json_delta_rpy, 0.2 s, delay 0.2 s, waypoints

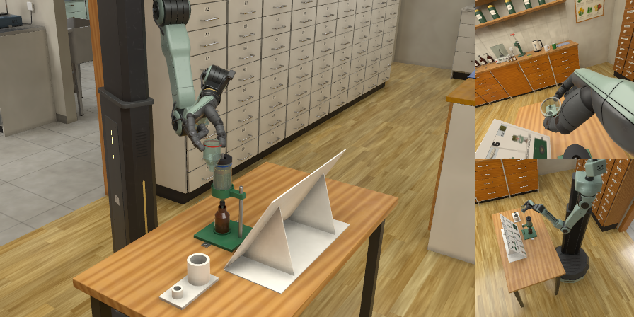R -93 -570 342, -3 -75 -66, -100 3 1, 29, tips 19 22 149, 20 88 150, 8 54 76, -13 52 68. Base. Camera -804 -1788 884, 51 77 -38, 84 -55 2

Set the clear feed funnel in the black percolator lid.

{"arm": {"position": {"x": 60.6, "y": 47.1, "z": 33.1}, "rotation": {"roll": 0.3, "pitch": -0.2, "yaw": 0.1}, "grip": 0.13, "thumb": {"thumb_x": 0.9, "thumb_y": 10.5, "thumb_z": -1.3}, "index": {"index_x": 1.5, "index_y": -9.1, "index_z": -1.3}, "middle": {"middle_x": 0.0, "middle_y": 0.0, "middle_z": -0.1}, "ring": {"ring_x": 0.0, "ring_y": -0.6, "ring_z": 0.3}}, "base": {"forward": 0.4, "left": 0.0, "turn_left": 0.0}}
